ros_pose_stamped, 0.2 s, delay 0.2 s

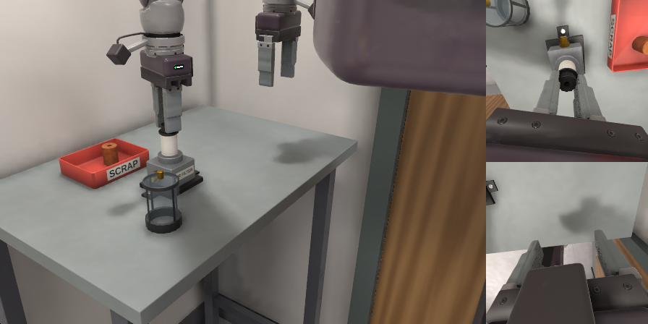R 291 -366 178, 0 0 -100, -24 -97 0, 80. L 439 -169 124, 0 0 -100, 82 -58 0, 25. Base. Camera 81 495 389, 28 -86 -42, -95 -32 1
right_pose: {position: {x: 0.2912, y: -0.3656, z: 0.1775}, orientation: {x: -0.993, y: 0.121, z: 0.002, w: 0.001}}
right_gripper: {position: 0.0797}
left_pose: {position: {x: 0.4388, y: -0.1695, z: 0.1243}, orientation: {x: -0.888, y: -0.460, z: -0.002, w: 0.001}}
left_gripper: {position: 0.0246}
base: {forward: 0.0000, left: 0.0000, turn_left: 0.000}

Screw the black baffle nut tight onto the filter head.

right_pose: {position: {x: 0.2913, y: -0.3656, z: 0.1775}, orientation: {x: -0.993, y: 0.121, z: 0.002, w: 0.001}}
left_pose: {position: {x: 0.4389, y: -0.1689, z: 0.1243}, orientation: {x: -1.000, y: -0.014, z: 0.001, w: 0.001}}
left_gripper: {position: 0.0000}
